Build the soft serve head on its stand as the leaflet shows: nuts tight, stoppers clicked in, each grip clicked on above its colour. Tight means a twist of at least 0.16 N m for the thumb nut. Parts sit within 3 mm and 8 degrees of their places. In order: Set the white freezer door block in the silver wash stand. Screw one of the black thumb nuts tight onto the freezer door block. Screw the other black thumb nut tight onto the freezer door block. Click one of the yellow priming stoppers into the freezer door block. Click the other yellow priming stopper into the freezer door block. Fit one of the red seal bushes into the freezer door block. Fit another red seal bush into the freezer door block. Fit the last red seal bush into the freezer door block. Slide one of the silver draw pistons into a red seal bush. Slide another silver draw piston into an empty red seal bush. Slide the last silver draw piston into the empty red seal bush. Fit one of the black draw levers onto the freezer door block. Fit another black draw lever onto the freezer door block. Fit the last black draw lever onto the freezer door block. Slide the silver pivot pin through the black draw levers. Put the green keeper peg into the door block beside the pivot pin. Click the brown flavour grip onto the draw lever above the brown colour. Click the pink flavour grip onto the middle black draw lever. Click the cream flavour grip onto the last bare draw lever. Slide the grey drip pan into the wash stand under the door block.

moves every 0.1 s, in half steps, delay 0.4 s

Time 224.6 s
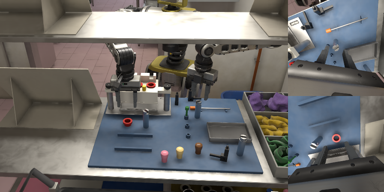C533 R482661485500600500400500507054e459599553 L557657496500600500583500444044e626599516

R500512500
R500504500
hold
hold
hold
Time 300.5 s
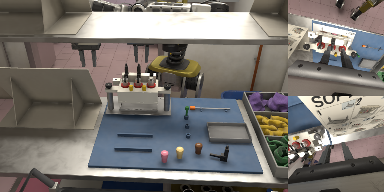C533 R442631519500600500400500507036e423581589 L498628523500600498600499490032e569577512

L586502443498508500500
L584504439498508500500
L582508435498506500500
L578514426498506500500e566522510
L573520422496506500500
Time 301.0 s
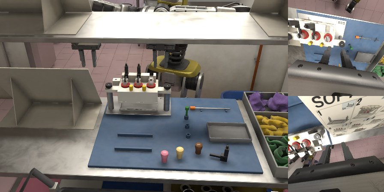C533 R442631519500600500400500507036e423581589 L519629509499600496599500485032e591579509

L565526418494506500500
L559530416494506500500
L555532416496506500500
L551536416496506502500
L549536412494506502500
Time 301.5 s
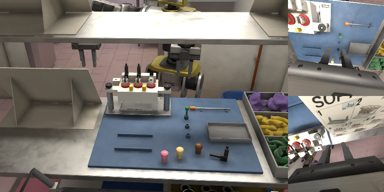C533 R442631519500600500400500507036e423581589 L542633489498600494597500478032e613588511

L549536410494504502500
L549534412494504502500e500514498
L551534414494506502500e496512496
L549530416492506502500
L543530421494504500500
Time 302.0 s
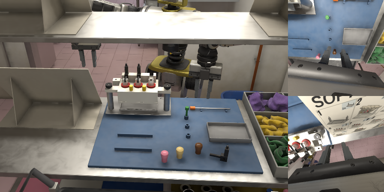C533 R442631519500600500400500507036e423581589 L555641468497599490596501473032e617594512

L534532431494504500500
L524534443
L515542456496502502500
L507550466
L501554474
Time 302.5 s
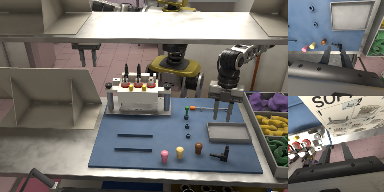C533 R442631519500600500400500507036e423581589 L569651443495599486595500468032e614599509

L499550482
L498538488
L498524492
hold
hold
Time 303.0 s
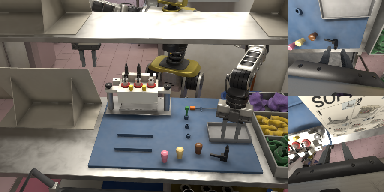C533 R442631519500600500400500507036e423581589 L572662434494599484594501467032e609604507

L500500500
hold
L500502500
L498508500
L496514498
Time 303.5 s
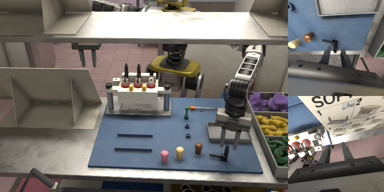C533 R442631519500600500400500507036e423581589 L572668432494598484594500467032e607607506

L496522496
L498526494
L498526496
L496518496
hold
L500502500
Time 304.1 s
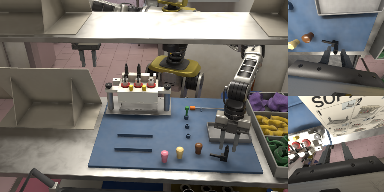C533 R442631519500600500400500507036e423581589 L571670432494598484594500467032e606608505

hold
hold
L500500500500500498468
hold
L500500500500500500500
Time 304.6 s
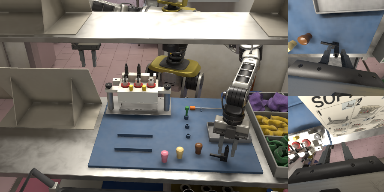C533 R442631519500600500400500507036e423581589 L571674431494598484594500467032e604610505

hold
hold
hold
L500492500
L500482500
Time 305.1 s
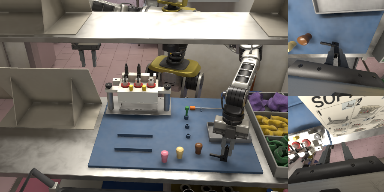C533 R442631519500600500400500507036e423581589 L571674431495599484594500467013e604610505

L498466502
L498454504
L498446508500498500500
L498446514502494500500
L493454524502486500500
